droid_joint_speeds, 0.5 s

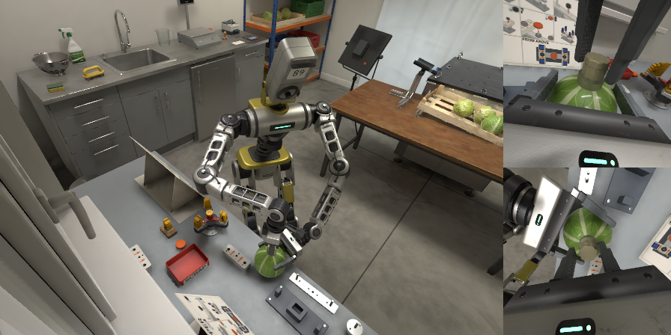R joints 77 35 -79 83 -101 92 -11, 510 -184 152, 0 0 -100, 84 -55 0, 42. L joints 69 -3 -118 47 -137 -35 39, 514 -197 101, 17 -97 -14, -98 -18 0, 102. Torso joints 391. Base. Camera 1027 -482 1041, -71 27 -65, 32 95 4

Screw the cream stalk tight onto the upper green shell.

[0.06, 0.01, -0.09, 0.00, 0.06, -0.05, -2.21, 0.62, 0.00, 0.00, 0.00, 0.00, 0.00, 0.00, 0.00, 0.10, 0.000, 0.000, 0.000, 0.000]
